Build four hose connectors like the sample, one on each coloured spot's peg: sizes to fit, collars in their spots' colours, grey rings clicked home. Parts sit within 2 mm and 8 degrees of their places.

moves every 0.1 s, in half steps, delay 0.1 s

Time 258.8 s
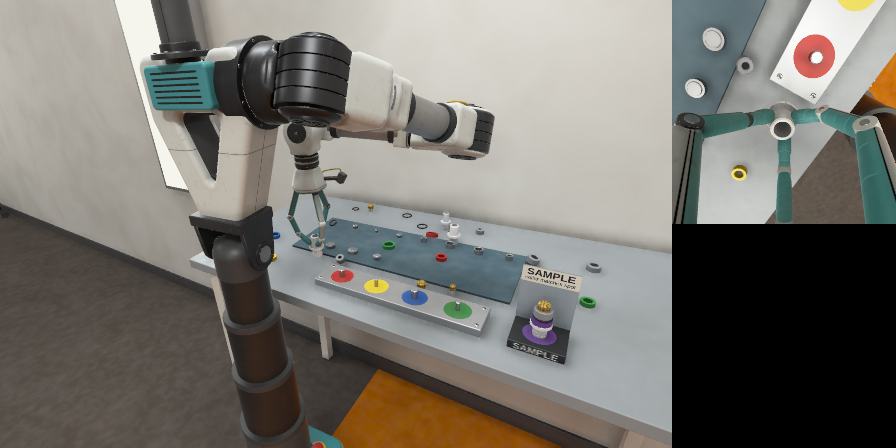C525 R484614467496600498444496417018t500482697i512507698m488508698e567545445

R570508445
R555514455
R534516472
R519518485499500499500
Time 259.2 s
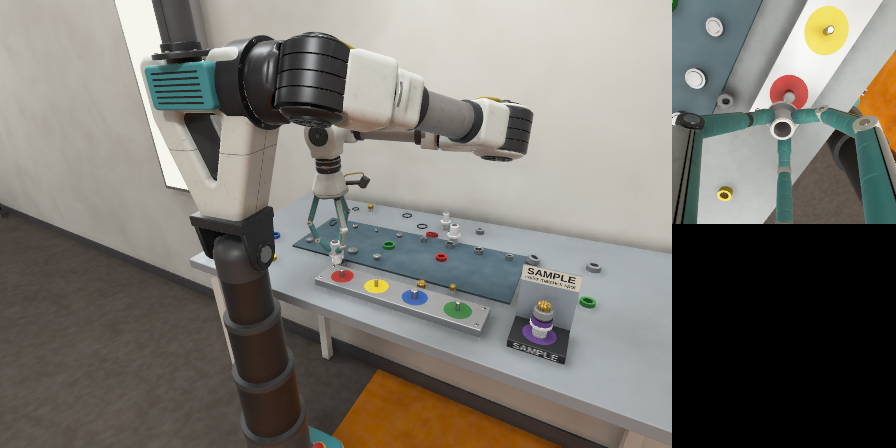C525 R496615457496600498444496417018t500482697i512507698m488508698e577542430

hold
hold
hold
Ri470479484m530480484
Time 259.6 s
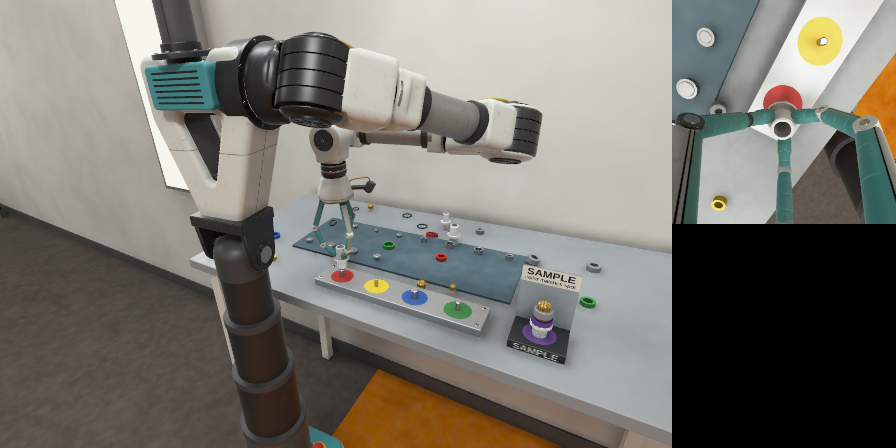C525 R498617456496600497444495417018t500482697i512507698m488508698e578542427

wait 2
R499502499
R497504497
R497508497
R498508496
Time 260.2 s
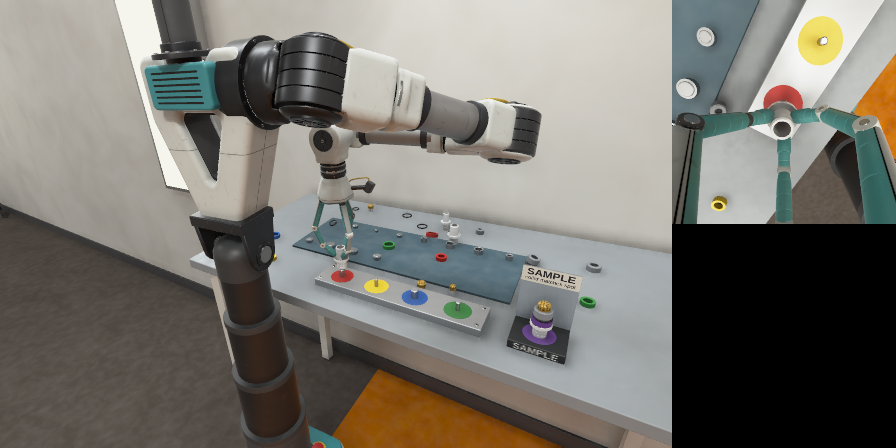C525 R498617456496600497444495417018t500482697i513507698m488507698e578542427

hold
hold
hold
R501504496
R500506494
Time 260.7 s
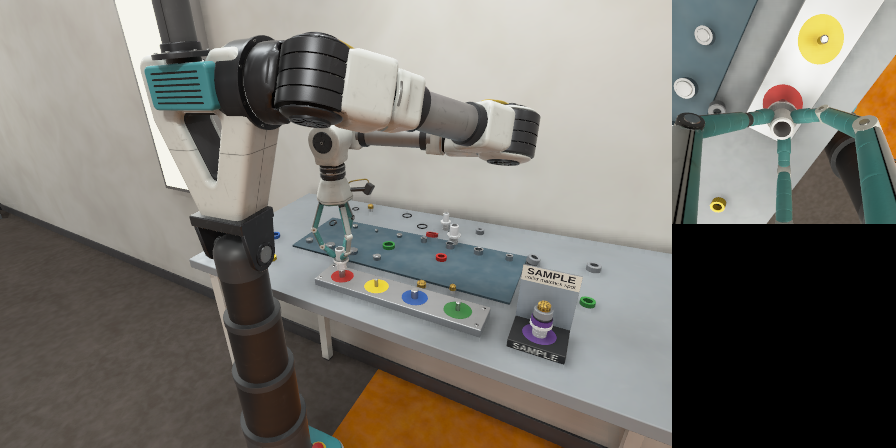C525 R498618456496600497444495417018t500482697i513507698m488507698e578543427

R500508494
R500510497
R500514497
R501516499e500502503
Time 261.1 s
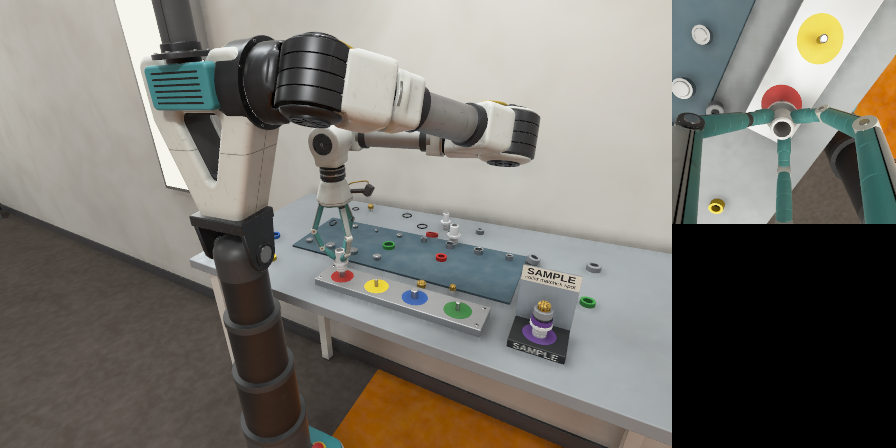C525 R498619455496600497444495417018t500482697i513507698m488507698e578543427

R501518499e499502501
R501520499e500504500
R500520497e499506499
R501518496m529480484e499506499
